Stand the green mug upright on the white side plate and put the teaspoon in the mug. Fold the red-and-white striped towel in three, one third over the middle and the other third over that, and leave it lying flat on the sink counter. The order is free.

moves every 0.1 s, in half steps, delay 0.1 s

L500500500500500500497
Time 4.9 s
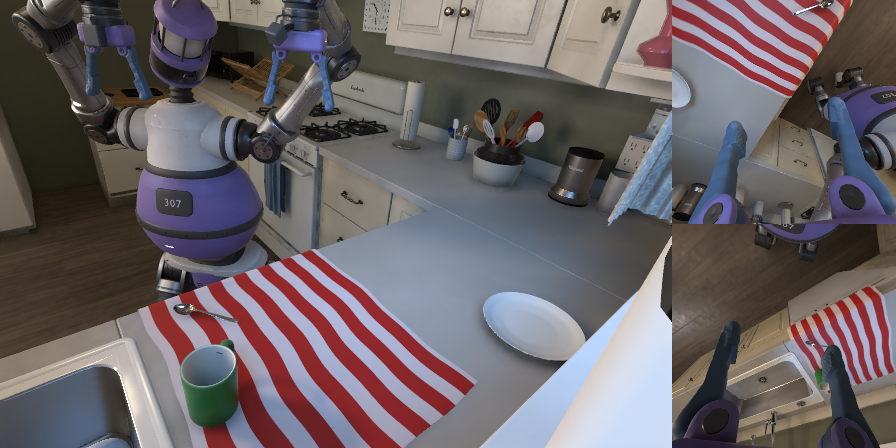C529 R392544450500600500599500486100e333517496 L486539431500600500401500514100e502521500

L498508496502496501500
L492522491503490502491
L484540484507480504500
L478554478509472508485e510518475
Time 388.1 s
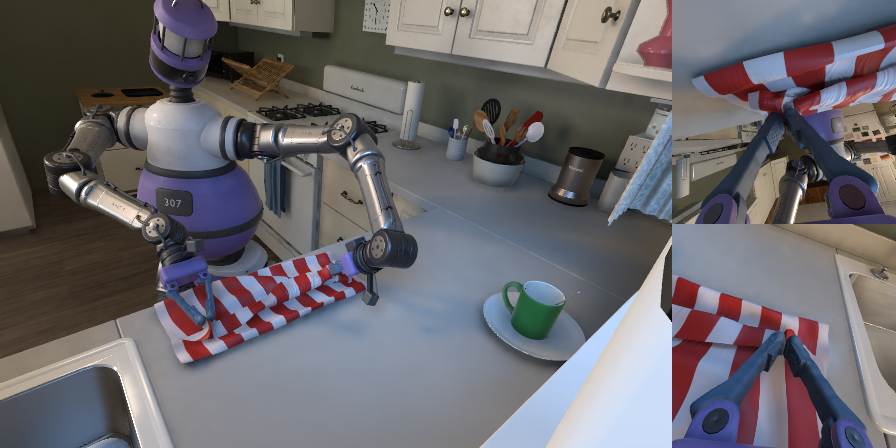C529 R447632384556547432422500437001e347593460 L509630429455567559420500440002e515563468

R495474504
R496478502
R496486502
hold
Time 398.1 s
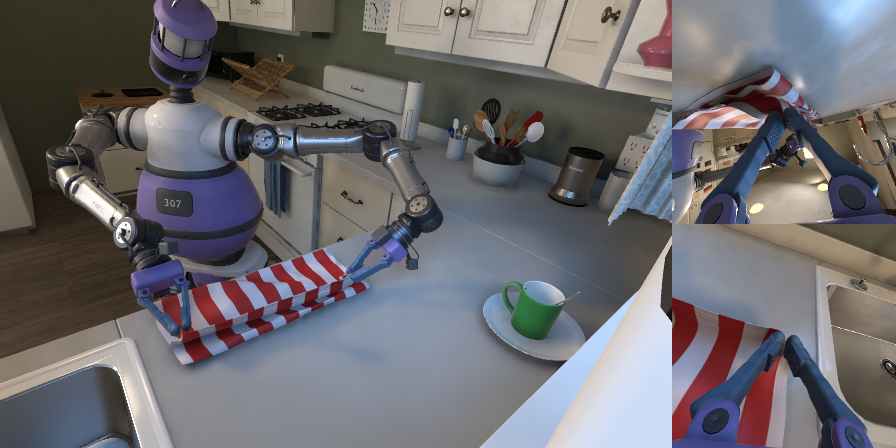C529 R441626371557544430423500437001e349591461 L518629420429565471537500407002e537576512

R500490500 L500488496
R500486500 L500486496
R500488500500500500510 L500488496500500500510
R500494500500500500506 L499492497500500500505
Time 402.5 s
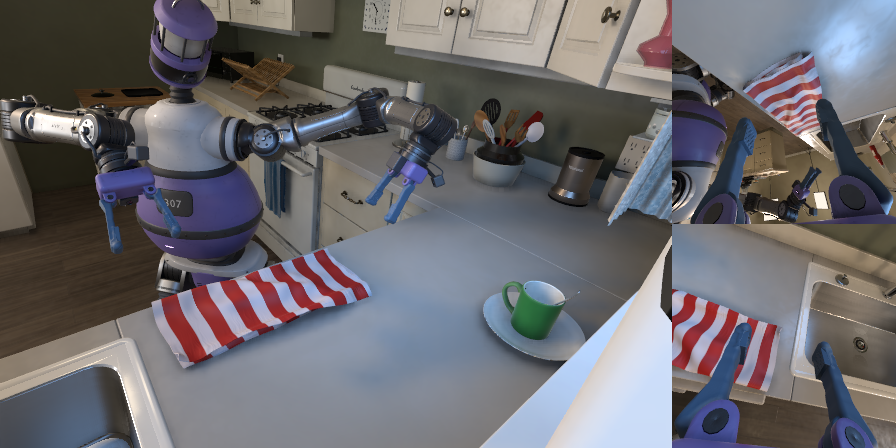C529 R423586388547566441422500437092e329561462 L531591443459590484538500407090e531552528

R455456534509500508508e462464513 L498450552506500485510
R464464526509500505500e475470511 L498460540504502489500
R477476519507500504500 L498474527504500493500
R491490508 L499488513504500498500
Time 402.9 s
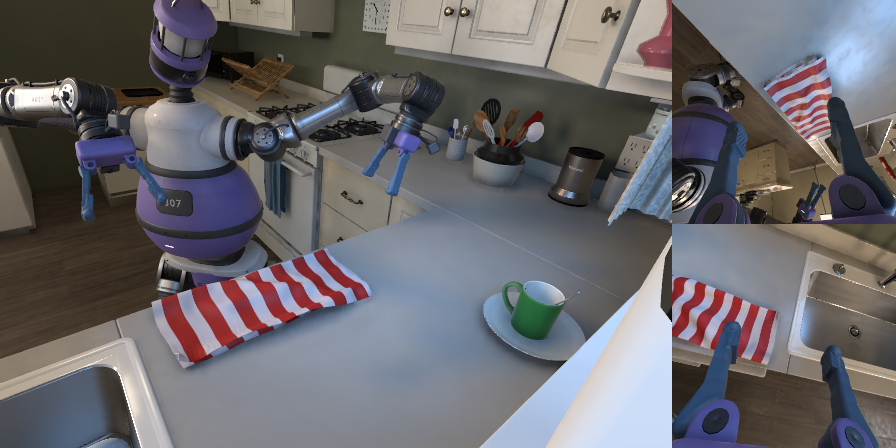C529 R415578394545570445422500437100e322555464 L530583452467594486537499407100e527546535

R497498501
hold
hold
hold
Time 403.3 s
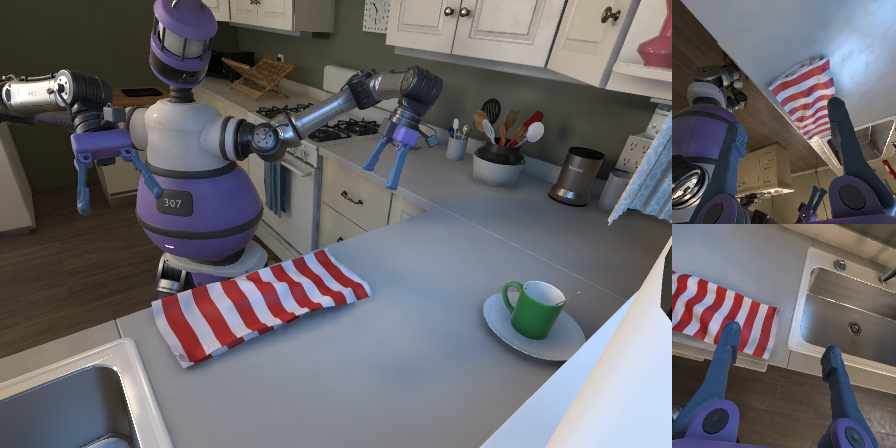C529 R414577395544571445422500437100e322555464 L530582453468594487537500407100e527545535

hold
hold
hold
hold
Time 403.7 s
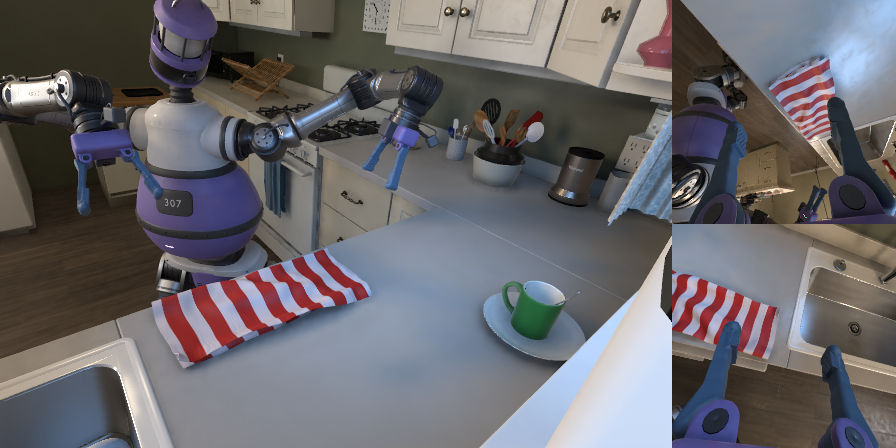C529 R414577395544571445422500437100e322555464 L530582453468594487537500407100e527545535

hold
hold
hold
hold
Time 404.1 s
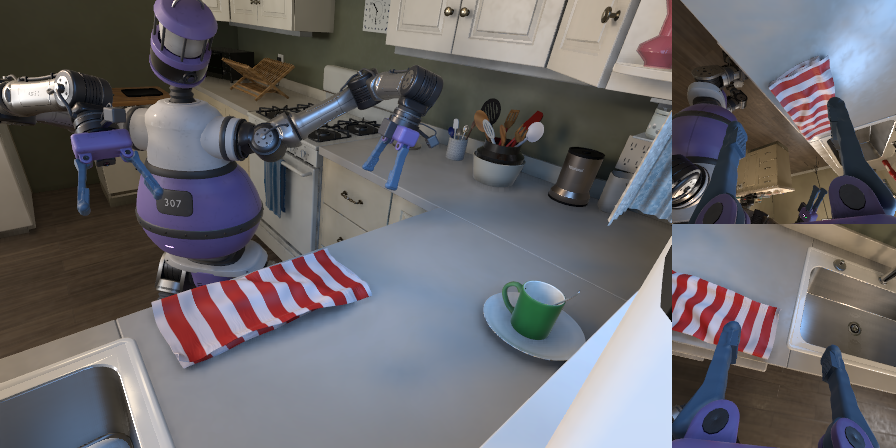C529 R414577395544571445422500437100e322555464 L530582453468594487537500407100e527545535

done
